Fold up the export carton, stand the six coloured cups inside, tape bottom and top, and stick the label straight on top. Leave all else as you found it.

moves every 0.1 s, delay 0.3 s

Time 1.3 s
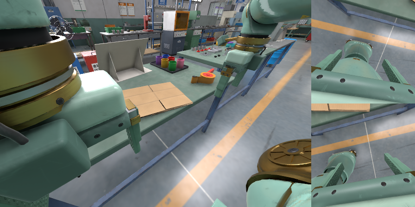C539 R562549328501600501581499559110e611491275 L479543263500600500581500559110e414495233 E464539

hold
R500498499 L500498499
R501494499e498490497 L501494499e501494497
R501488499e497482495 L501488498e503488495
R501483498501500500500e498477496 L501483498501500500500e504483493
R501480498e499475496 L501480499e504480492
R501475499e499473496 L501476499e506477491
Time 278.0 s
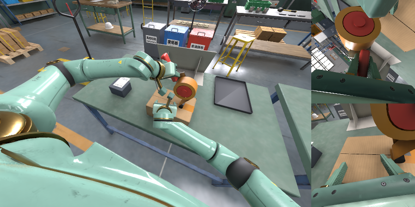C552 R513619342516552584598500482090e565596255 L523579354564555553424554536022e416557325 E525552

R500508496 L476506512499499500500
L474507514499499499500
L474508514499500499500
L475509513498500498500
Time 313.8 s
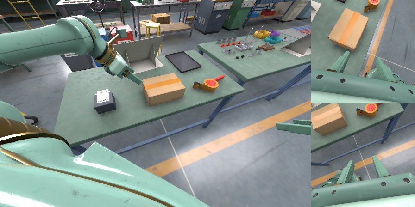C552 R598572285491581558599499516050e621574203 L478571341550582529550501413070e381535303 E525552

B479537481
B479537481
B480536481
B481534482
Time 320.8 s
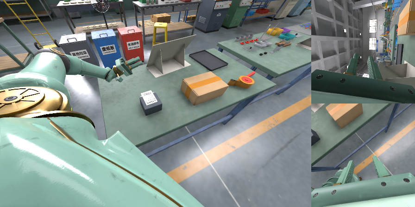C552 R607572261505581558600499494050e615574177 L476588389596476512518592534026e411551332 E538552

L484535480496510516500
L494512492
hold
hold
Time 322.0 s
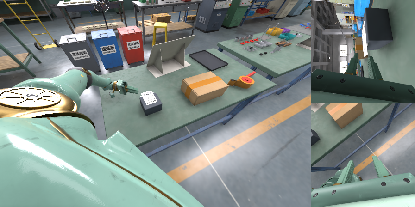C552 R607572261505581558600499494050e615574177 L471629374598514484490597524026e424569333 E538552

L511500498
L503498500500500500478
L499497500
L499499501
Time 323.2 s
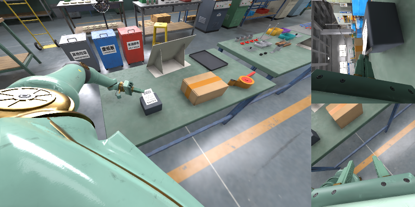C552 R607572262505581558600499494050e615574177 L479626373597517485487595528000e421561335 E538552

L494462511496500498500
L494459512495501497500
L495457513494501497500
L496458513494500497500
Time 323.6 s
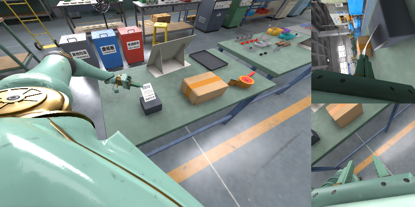C552 R607571261505581558600499494050e615574177 L478612376597520486485594532000e412550333 E538552

L498473508
hold
hold
hold
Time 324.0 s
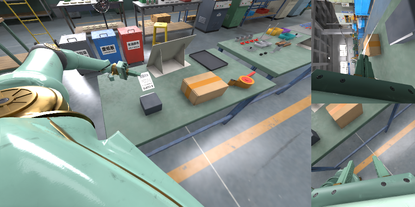C552 R607571261505581558600499494050e615574177 L476595382598515485489596524000e409545332 E538552

L516487490499495500500
L532475480499490500500
L538470477501489500500
L539470478501489500500
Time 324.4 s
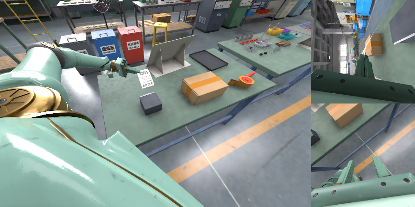C552 R607571261504581558600499494050e615574177 L476594382598515485489596524000e409545332 E538552

L540474479500489500500
L541478479500488499500
L538484479500489499500
L535490479501490500500
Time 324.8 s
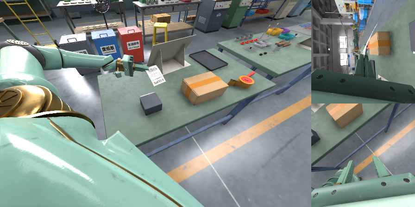C552 R607571261505581558600499494050e615574177 L494581372599515502485597521000e396541322 E538552

L530494482501492500500
L522498485500494500500
L517499488499496500500
L515499490500497500500
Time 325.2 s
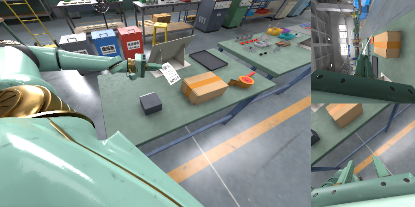C552 R607571261505581558600499494050e615574177 L509575365598514517483597520000e397540322 E538552

L515499491500496500500
L515498490500496500500
L517498489500496500500
L524499486500494500500
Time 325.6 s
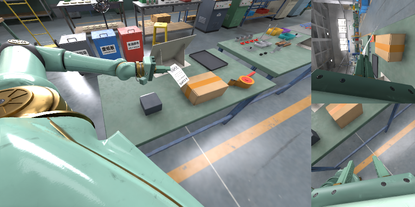C552 R607571261505581558600499494050e615574177 L517574360596514523481597518000e400542325 E538552

L530501483500492500500
L534502481500491501500
L539500477500490501500
L542500474500489501500
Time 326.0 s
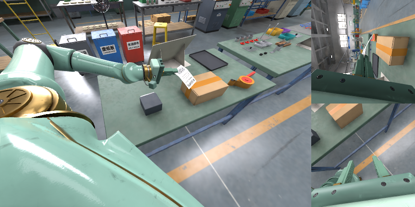C552 R607571261505581558600499494050e615574177 L526574354594514530481597516000e407542331 E538552

L544502474500488500500
L544505474500488500500
L544508473500488500500e576528500
L544510472500488499500e575532490
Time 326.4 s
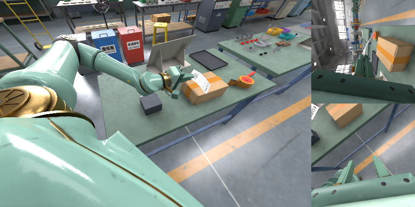C552 R607571261505581558600499494050e615574177 L543574345589515544477596513000e429544341 E538552

L543512472500488499500e571535481
L542513474499488499500e565535473
L542513475499488499500e560533466
L533510479500491499500e545525468
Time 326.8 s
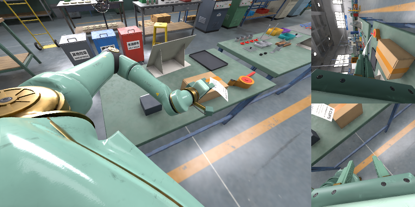C552 R607572262505581558600499494050e615574177 L563578333580515559475596510000e462556342 E538552

L516505488500495499500e522512482
Le505503496
hold
hold
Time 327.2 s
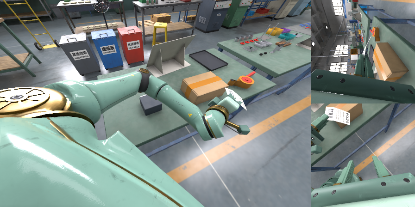C552 R607572262505581558600499494050e614574177 L581584322569515571473596505000e488570329 E538552

hold
L500499500
B501498503
B504494508
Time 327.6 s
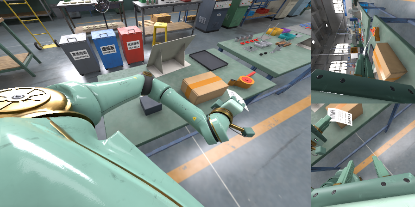C552 R607572261505581558600499494050e615574177 L581584322568515572474597505000e488570328 E538552

B508490513
B512486519
B515482524
B518478529
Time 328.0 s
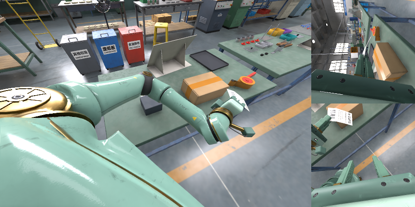C552 R607571261505581558600499494050e615574177 L581584322568515572475597505000e489570329 E538552

B521475534
B523472538
B525470541
B527468543
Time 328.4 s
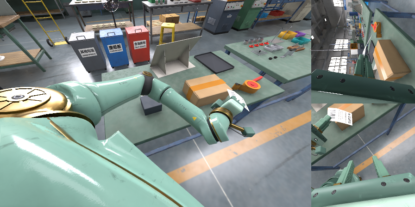C552 R607571261505581558600499494050e615574177 L581584322568515572475597505000e488570329 E538552

B528466545
B528466546
B529465547
B529466546
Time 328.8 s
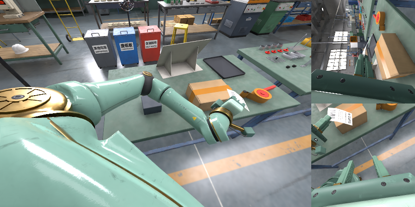C552 R607571261505581558600499494050e618574179 L581584322568515572474597505000e489570328 E538552

B528467544
B526468543
B525470541
B523472537
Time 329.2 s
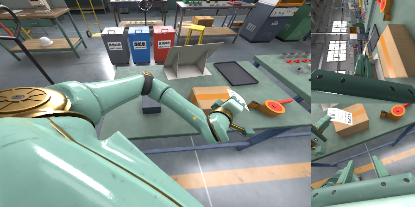C552 R607572261504581558600499494050e618574179 L581584322568515572474597505000e488570329 E538552

B520475533
B518479529
B515482524
B511486518
